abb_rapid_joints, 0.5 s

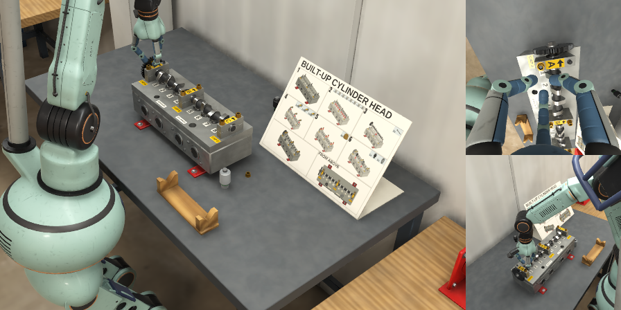R joints -34 10 107 -4 52 74, 365 254 1036, 3 6 -100, 79 -62 -1, 23, tips 0 -20 147, 17 10 146, -17 10 147. Torso joints 265. Base. Camera -476 -1208 1988, 49 61 -62, 79 -62 1
MoveAbsJ [-33.9,10.5,107.4,-3.7,52.0,73.8], vmax, fine, tool0;
g_MoveTo 23.2;
Set_thumb [0.0,-19.6,146.5];
Set_index [17.1,9.8,146.2];
Set_middle [-16.6,10.2,146.6];
Set_torso [264.7];
Set_base [0.0,0.0,0.0];

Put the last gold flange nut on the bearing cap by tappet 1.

MoveAbsJ [-17.0,1.6,110.2,-1.2,58.6,20.2], vmax, fine, tool0;
g_MoveTo 23.7;
Set_thumb [0.0,-19.5,146.5];
Set_index [17.5,10.2,146.1];
Set_middle [-17.0,10.3,146.6];
